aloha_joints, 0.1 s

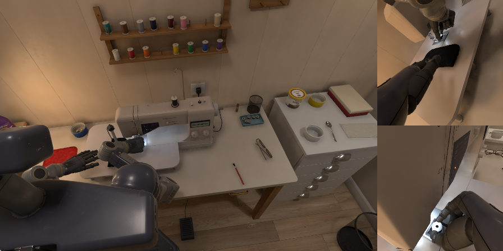R joints 14 27 -63 97 -26 -106 130, 506 -113 840, 56 11 -82, 18 -98 -2, 7, tips 15 31 124, 16 62 126, 7 44 67, -10 41 60, -21 40 54. L joints 34 -11 -25 128 30 -86 -50, 363 124 842, 15 -7 -99, -70 70 -15, 29, tips 56 -104 74, 27 -144 97, 4 -153 101, -18 -145 98, -40 -123 85. Torso joints 544. Base. Camera -173 -343 1749, 64 -5 -77, -12 -99 -4
[0.598, -0.200, -0.444, 2.233, 0.519, -1.509, -0.866, 0.31, 0.056, -0.104, 0.074, 0.027, -0.144, 0.097, 0.004, -0.153, 0.101, -0.018, -0.145, 0.098, -0.040, -0.123, 0.085, 0.246, 0.468, -1.094, 1.688, -0.453, -1.856, 2.273, 0.07, 0.015, 0.031, 0.124, 0.016, 0.062, 0.126, 0.007, 0.044, 0.067, -0.010, 0.041, 0.060, -0.021, 0.040, 0.054, 0.544, 0.000, 0.000, 0.000]

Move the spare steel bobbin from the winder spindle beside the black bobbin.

[0.598, -0.200, -0.444, 2.233, 0.519, -1.508, -0.866, 0.30, 0.056, -0.104, 0.074, 0.027, -0.143, 0.098, 0.004, -0.153, 0.101, -0.018, -0.145, 0.098, -0.040, -0.122, 0.085, 0.253, 0.459, -1.097, 1.684, -0.459, -1.844, 2.276, 0.00, 0.016, 0.036, 0.123, 0.016, 0.057, 0.125, 0.007, 0.043, 0.067, -0.010, 0.041, 0.060, -0.021, 0.040, 0.054, 0.544, 0.000, 0.000, 0.000]
